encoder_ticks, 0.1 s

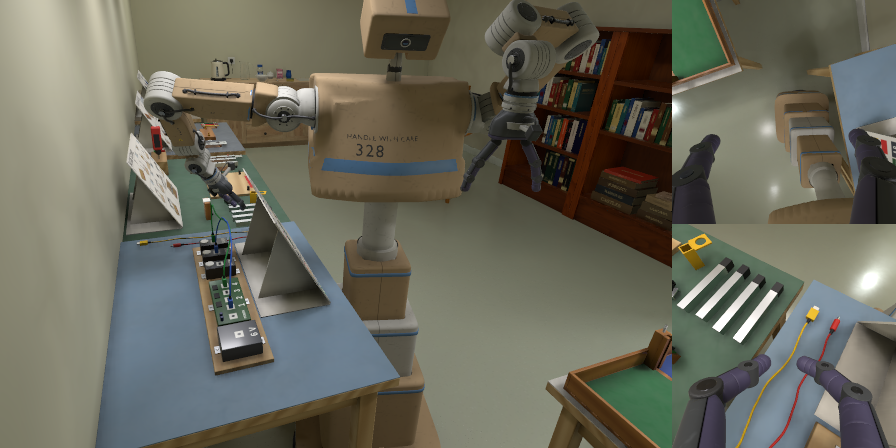R joints -11 99 -119 110 10 14 32, -245 -447 108, -41 42 -81, 71 70 0, 25, tips 0 -21 146, 0 21 147. L joints 137 11 -111 86 -84 47 -111, 380 152 417, 0 0 -100, 0 -100 0, 126, tips 0 75 146, 0 -74 147. Torso joints 596. Base. Camera 1165 -272 705, -90 11 -43, 10 99 4
1927,3175,690,3300,2163,2204,2415,25,0,-21,146,0,21,147,3610,2169,780,3029,1096,2578,787,126,0,75,146,0,-74,147,596,0,0,2048

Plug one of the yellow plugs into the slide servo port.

1914,3102,635,3243,2265,2261,2524,26,0,-22,146,0,21,147,3610,2169,780,3029,1096,2577,787,126,0,75,146,0,-74,147,596,0,0,2048
